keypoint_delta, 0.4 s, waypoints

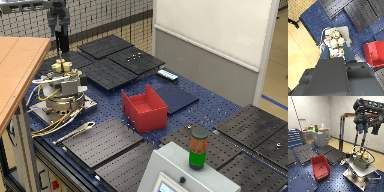R -379 771 1742, -14 88 44, 95 0 31, 45. Camera 1225, 1 54 84, 100 -1 0

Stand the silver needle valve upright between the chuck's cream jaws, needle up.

done
